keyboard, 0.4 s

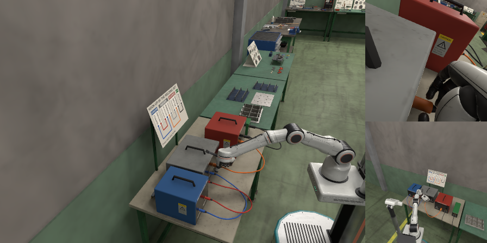R 222 1258 1419, -21 97 14, 48 -2 88, 18, tips 24 39 155, 25 94 156, 9 62 103, -14 56 89, -31 57 80. Base. Camera 1318, -1 52 85, 100 3 0

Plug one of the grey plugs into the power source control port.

> d1 r4 s1 x1 middle 1 -1 1 ring 0 1 1 little 0 -2 4
